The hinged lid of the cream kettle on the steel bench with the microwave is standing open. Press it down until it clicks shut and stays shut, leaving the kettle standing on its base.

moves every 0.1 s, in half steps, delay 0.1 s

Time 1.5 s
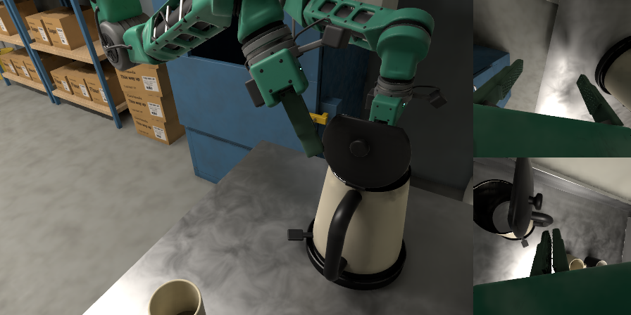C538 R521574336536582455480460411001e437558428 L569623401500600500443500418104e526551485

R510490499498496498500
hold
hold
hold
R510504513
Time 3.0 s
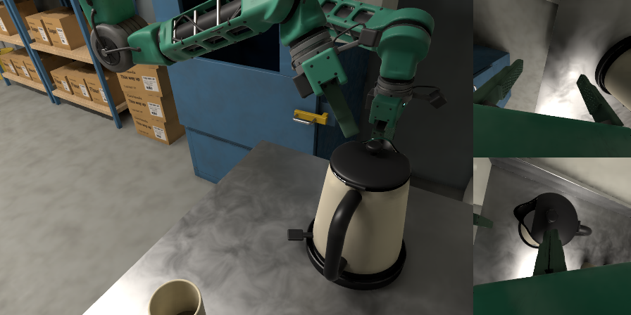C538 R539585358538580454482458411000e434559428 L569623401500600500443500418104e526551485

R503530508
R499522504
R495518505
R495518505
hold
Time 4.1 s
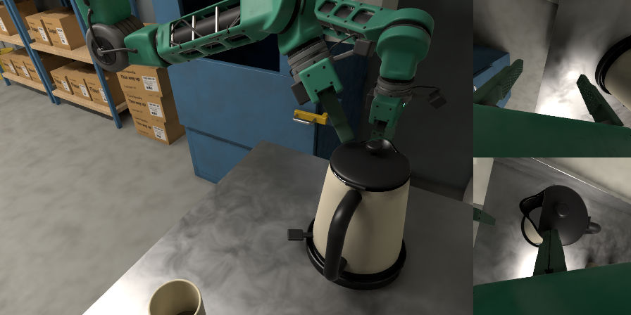C538 R538587361539580454482458411000e431559430 L569623401499600500443500418104e526551485

R468444532500500500540
R468448534500500500540
R468454534500500500540
R470458534500502502540
R472466532500502502540
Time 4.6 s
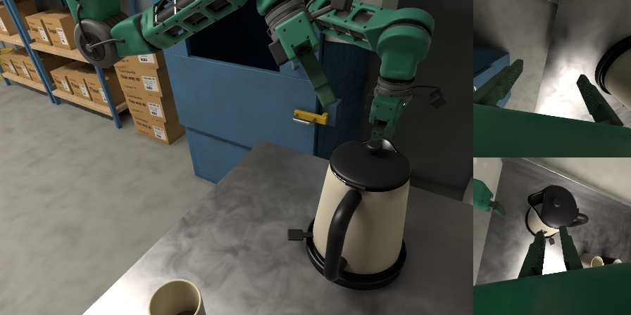C538 R531574368539580454482458411027e424556432 L569623401499600500443500418104e526551485

R481476523500500500540
R486486516500500500540
R495492507500500500540
R498498502500500500537
hold
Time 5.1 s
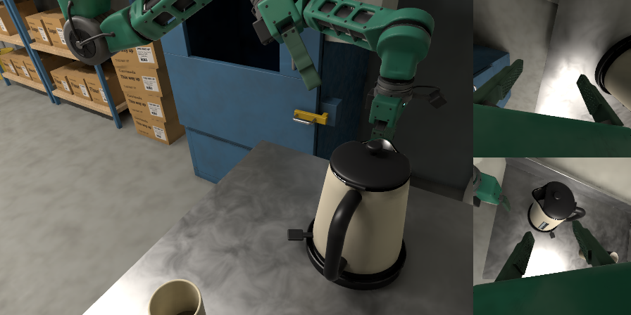C538 R525567374539580454482458411071e419555433 L569623401499600500443500418104e526551485

hold
hold
hold
hold
hold
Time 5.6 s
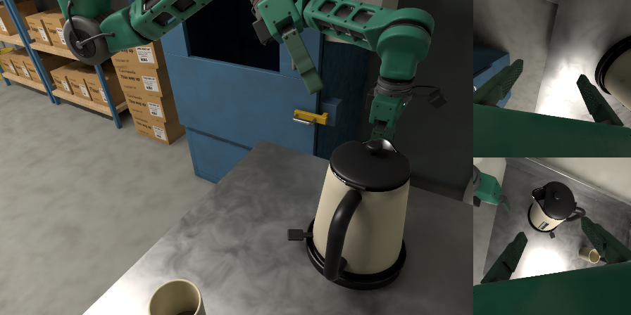C538 R525567374539580454482458411104e419555433 L569623401500600500443500418104e526551485

hold
hold
hold
hold
hold
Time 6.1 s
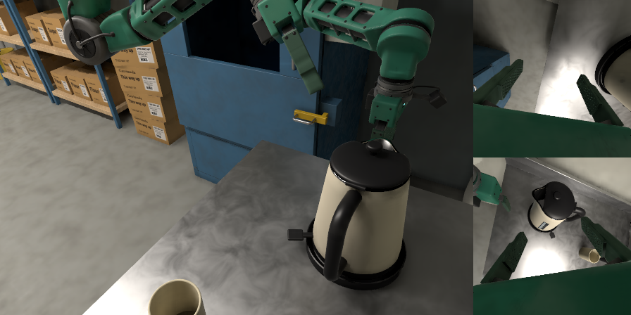C538 R525567374539580454482458411104e419555433 L569623401500600500443500418104e526551485

done
